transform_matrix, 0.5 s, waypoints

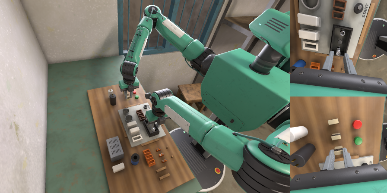R 459 -399 61, 0 0 -100, -99 14 0, 23. L 449 -125 90, 0 0 -100, -99 14 0, 28. Base. Camera 764 166 725, -43 -55 -71, -85 52 11
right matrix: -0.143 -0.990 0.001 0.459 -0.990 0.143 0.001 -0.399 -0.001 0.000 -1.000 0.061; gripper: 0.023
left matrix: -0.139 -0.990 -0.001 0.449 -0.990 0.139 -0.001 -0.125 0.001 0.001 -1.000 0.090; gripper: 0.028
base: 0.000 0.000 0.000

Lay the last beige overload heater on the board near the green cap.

right matrix: -0.147 -0.989 -0.003 0.458 -0.989 0.147 -0.003 -0.398 0.003 0.002 -1.000 0.049; gripper: 0.017
left matrix: -0.135 -0.991 0.000 0.450 -0.991 0.135 0.000 -0.124 0.000 0.000 -1.000 0.073
